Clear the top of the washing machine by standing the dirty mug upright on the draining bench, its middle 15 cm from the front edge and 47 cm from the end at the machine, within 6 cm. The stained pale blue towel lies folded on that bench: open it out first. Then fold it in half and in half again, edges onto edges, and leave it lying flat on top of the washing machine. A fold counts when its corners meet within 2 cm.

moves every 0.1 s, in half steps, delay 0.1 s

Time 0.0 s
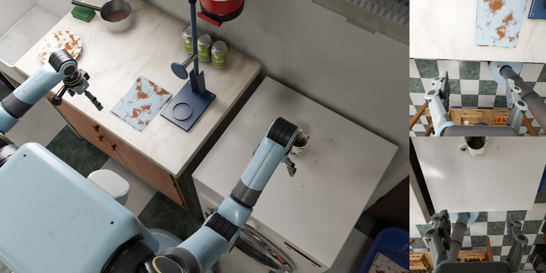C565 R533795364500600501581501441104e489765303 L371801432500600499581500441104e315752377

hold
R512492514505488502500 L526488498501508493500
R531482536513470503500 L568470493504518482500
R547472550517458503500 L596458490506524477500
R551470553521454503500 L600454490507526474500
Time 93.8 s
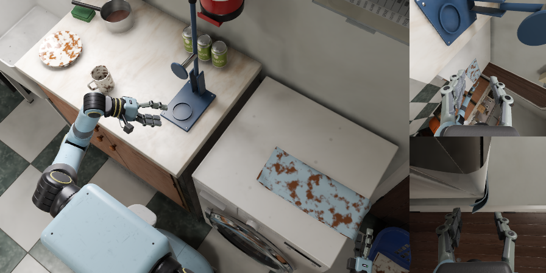C565 R617860321531506595502400506067e527828247 L441795412584554509548419533052e352832402

R504498538500500500492
R502492526
R499486512500500500483
R499484503
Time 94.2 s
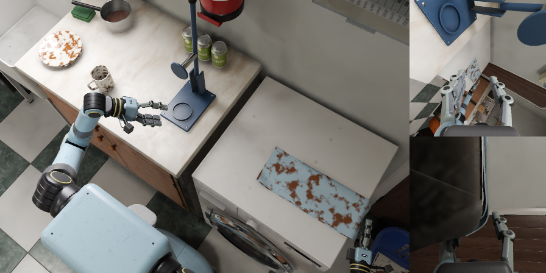C565 R618860328531506595502400506055e528829252 L441795412584554509548419533052e352832402

R500482500500500500490
R500482500
R498482501500500500487
R496484502
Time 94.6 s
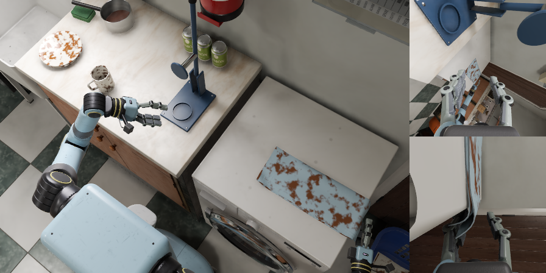C565 R618856328531506595502400506038e528829250 L441795412584554509548419533052e352832402

R495486503500500500488
R494486505
R495486507500500500488
R495488507
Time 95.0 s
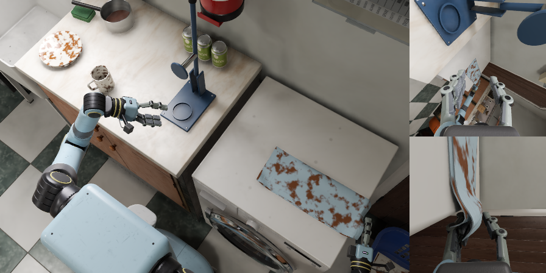C565 R617853329532506595502400506020e527828247 L441795412584554509548419533052e352832402

R493490508
R496492504
hold
hold
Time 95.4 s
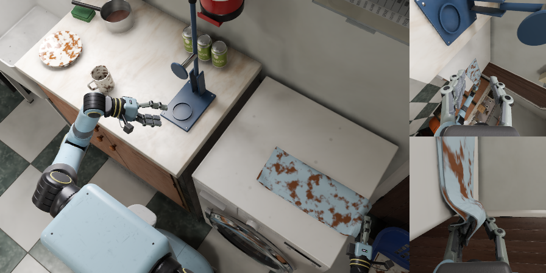C565 R616851330532507595502400506013e527828245 L441795412584554509548419533052e352832402

hold
hold
R498500501500498500487
hold
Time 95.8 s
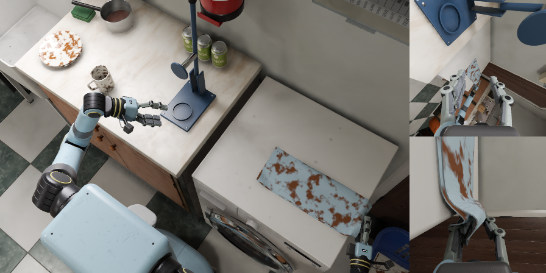C565 R616851330531507595502400506013e527828245 L441795412584554509548419533052e352832402

hold
hold
hold
hold
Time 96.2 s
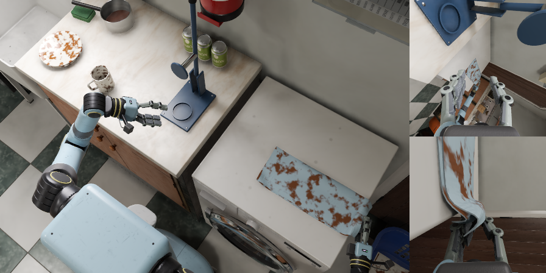C565 R616851330531507595502400506003e527828246 L441795412584554509548419533052e352832402

hold
hold
R498484501487500487500
R496470502475500472500
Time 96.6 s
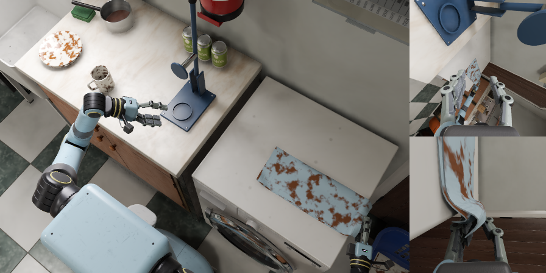C565 R616851330531507595501400508003e527828246 L441795412584554509548419533052e352832402

R495464503471500468500
R493466504471500468500
R490468507472500467500
R488468508474498466500
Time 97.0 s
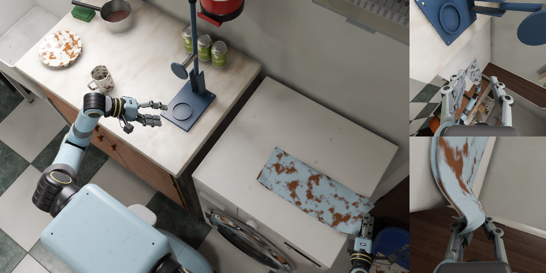C565 R615844331535520591477407529003e528823237 L441795412584554509548419533052e352832402

R487468509474498466500
R485468510474498466500
R477460516472496458500
R465450524471494450500
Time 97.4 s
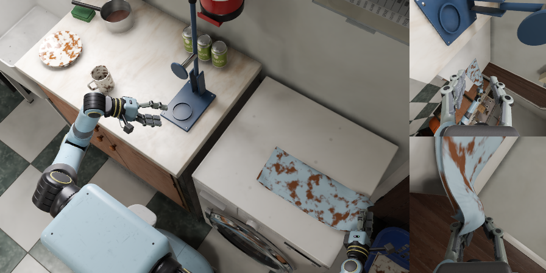C565 R611837334540528587454424546003e529816231 L441795412584554509548419533052e352832402

R453448532469490451500
R445452538469488455500
R441458543469490455500
R437464545468494453500
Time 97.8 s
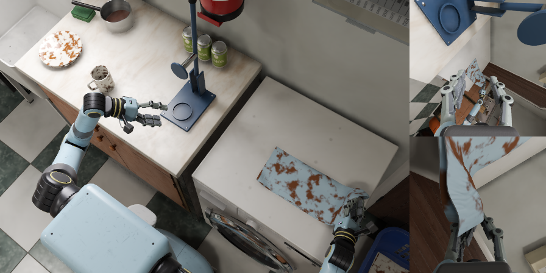C565 R601826341545533583429457556003e530810227 L441795412584554509548419533052e352832402

R432470547471498456500
R428476549477502458500
R427482552482502464500
R426488553487500473500
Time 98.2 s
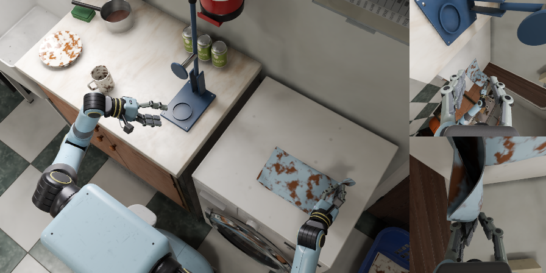C565 R585820352556533576421494561003e527822234 L441795412584554509548419533052e352832402

R424496554488494486500
R424504554489488496500
R426512553489484501500
R427520552488482504500
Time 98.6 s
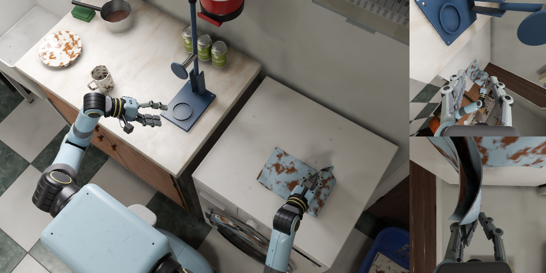C565 R569820363555534576418506556003e516841254 L441795412584554509548419533052e352832402

R429526551488480504500
R434530546490480503500
R440536541492480502500
R444542537491480500500
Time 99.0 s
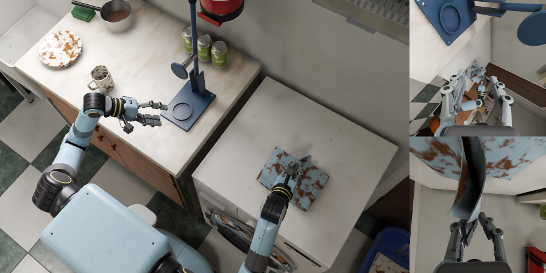C565 R554826374544541580411509544003e503851270 L441795412584554509548419533052e352832402

R450548534487480497500
R457552530487480496500
R465556524485482496500
R472558516480482496500
